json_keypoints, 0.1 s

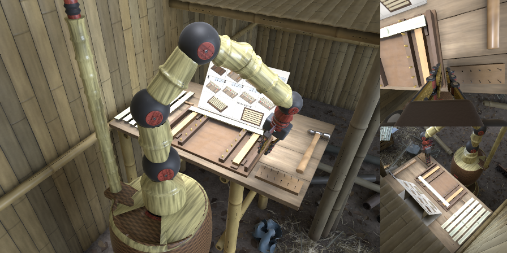R 419 -228 879, 12 24 -96, -9 -96 -25, 11. Base. Camera -522 -485 1713, 66 44 -61, 54 -84 -2
{"arm": {"points": [405.5, -256.7, 995.2, 420.8, -213.2, 883.3, 417.9, -243.5, 875.5]}, "base": [0.0, 0.0, 0.000]}

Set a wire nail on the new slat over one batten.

{"arm": {"points": [392.6, -273.4, 987.4, 404.9, -228.8, 875.6, 404.7, -259.3, 867.8]}}
